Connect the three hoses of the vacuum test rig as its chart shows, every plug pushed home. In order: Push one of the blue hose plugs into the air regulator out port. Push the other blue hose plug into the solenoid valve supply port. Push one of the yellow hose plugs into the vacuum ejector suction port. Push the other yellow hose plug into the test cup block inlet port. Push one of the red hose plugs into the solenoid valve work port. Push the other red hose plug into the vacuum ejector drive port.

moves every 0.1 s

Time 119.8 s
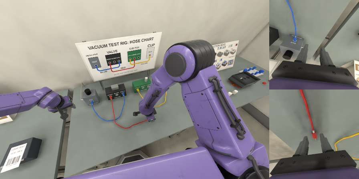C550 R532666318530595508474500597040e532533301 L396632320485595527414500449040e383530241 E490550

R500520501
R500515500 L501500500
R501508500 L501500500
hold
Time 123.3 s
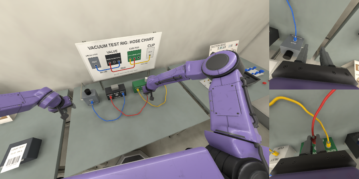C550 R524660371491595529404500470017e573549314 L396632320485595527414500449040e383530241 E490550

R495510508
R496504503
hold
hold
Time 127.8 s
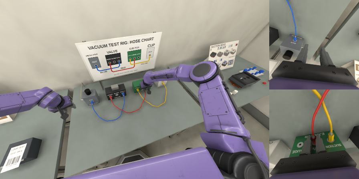C550 R521662385490596528405500468017e569560318 L396632320485595526414500449040e383530241 E490550

R500499499500500500523
hold
hold
R501495498
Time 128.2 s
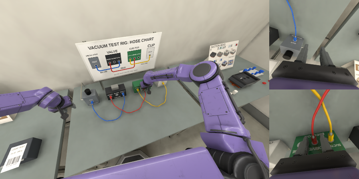C550 R521662385490596528405500468040e569560318 L396632320485595527414500449040e383530242 E490550

R502486496
R504475490
R506466484
R508462477
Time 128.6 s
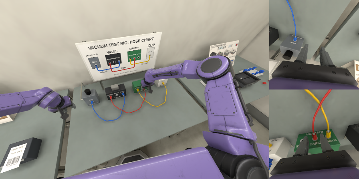C550 R522655382490596528405500468040e572553315 L396632320485595526414500449040e383530241 E490550

R510462471500500500500e523465481
R512465465e526466478
R513468462e526468475
R513473463e523472476
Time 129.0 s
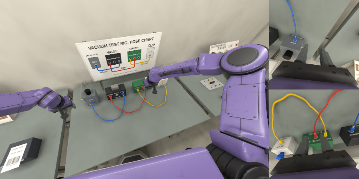C550 R526641369490595529405500468040e581540308 L396632320485595526414500449040e383530242 E490550

R512478466
R509483472
R507488480
R504493488 L500500500
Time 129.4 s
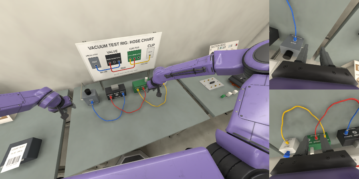C550 R529635360490595529405500468040e586533301 L396632320485595527414500449040e383530242 E490550

hold
hold
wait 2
R500500499
hold
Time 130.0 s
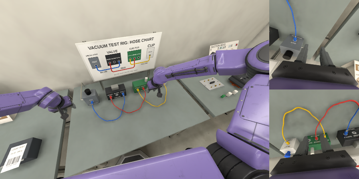C550 R530635359490595528405500468040e587533300 L396632320485595526414500449040e383530242 E490550

hold
hold
hold
hold
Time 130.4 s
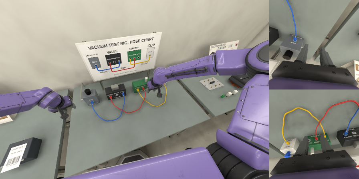C550 R530635359490596528405500468040e587533300 L396632320485595527414500449040e383530242 E490550

hold
hold
hold
hold
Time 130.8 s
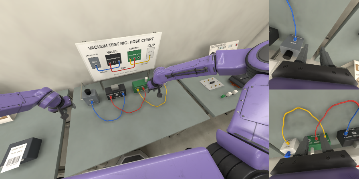C550 R530635359490596528405500468040e587533300 L396632320485595527414500449040e383530242 E490550

done
